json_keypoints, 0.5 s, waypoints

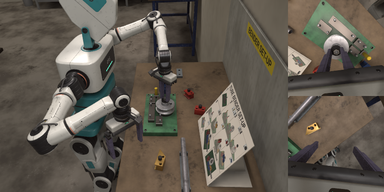R 330 -389 208, 0 0 -100, -63 -78 0, 128. L 424 58 133, 0 -1 -100, -82 57 -1, 31. Base. Camera 602 -1100 1038, -20 77 -60, 98 21 -6
{"right": {"points": [330.2, -389.2, 328.2, 376.8, -331.5, 208.4, 283.5, -446.3, 208.1]}, "left": {"points": [423.3, 58.7, 253.1, 402.7, 72.6, 132.9, 444.7, 43.6, 133.2]}, "base": [0.0, 0.0, 0.000]}

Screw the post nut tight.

{"right": {"points": [330.3, -389.2, 328.2, 377.0, -331.5, 208.4, 283.6, -446.4, 208.1]}, "left": {"points": [423.9, 58.4, 253.0, 416.8, 65.3, 133.0, 430.8, 50.9, 133.1]}}
